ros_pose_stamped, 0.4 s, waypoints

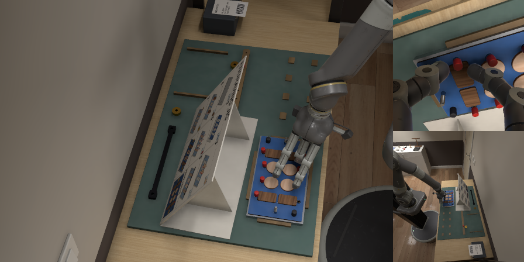R 358 183 65, 9 4 -99, 7 100 5, 22, tips 0 -24 176, 30 125 157, 0 22 178, -30 123 158. Base. Camera 86 1221 1487, 32 -53 -78, -88 -47 -4
pose: {position: {x: 0.3581, y: 0.1831, z: 0.0653}, orientation: {x: 0.034, y: 0.998, z: 0.024, w: 0.047}}
gripper: {position: 0.0224}
thumb: {thumb_x: 0.0000, thumb_y: -0.0241, thumb_z: 0.1759}
index: {index_x: 0.0303, index_y: 0.1246, index_z: 0.1569}
middle: {middle_x: 0.0000, middle_y: 0.0216, middle_z: 0.1781}
ring: {ring_x: -0.0303, ring_y: 0.1233, ring_z: 0.1583}
base: {forward: 0.0000, left: 0.0000, turn_left: 0.000}

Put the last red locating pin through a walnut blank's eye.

pose: {position: {x: 0.4486, y: 0.0714, z: 0.0810}, orientation: {x: 0.170, y: 0.983, z: 0.015, w: 0.070}}
gripper: {position: 0.0222}
thumb: {thumb_x: 0.0000, thumb_y: -0.0243, thumb_z: 0.1760}
index: {index_x: 0.0303, index_y: 0.1243, index_z: 0.1570}
middle: {middle_x: 0.0000, middle_y: 0.0220, middle_z: 0.1780}
ring: {ring_x: -0.0303, ring_y: 0.1252, ring_z: 0.1570}
base: {forward: -0.0001, left: 0.0000, turn_left: 0.000}
